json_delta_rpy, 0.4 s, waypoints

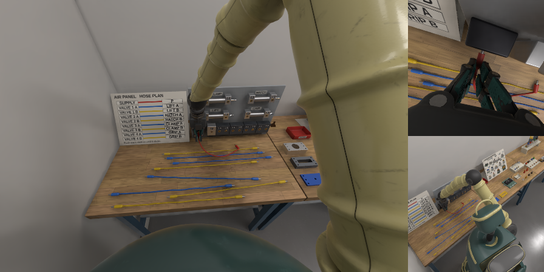R 683 93 87, 5 1 -100, 17 -98 0, 12. Head 6 43. Camera 132 8 609, 73 7 -68, 10 -100 0

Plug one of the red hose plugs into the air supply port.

{"arm": {"position": {"x": 3.3, "y": 1.1, "z": -0.2}, "rotation": {"roll": 0.1, "pitch": -0.1, "yaw": 0.1}, "grip": 0.00}, "head": {"pan": -0.1, "tilt": -0.1}}
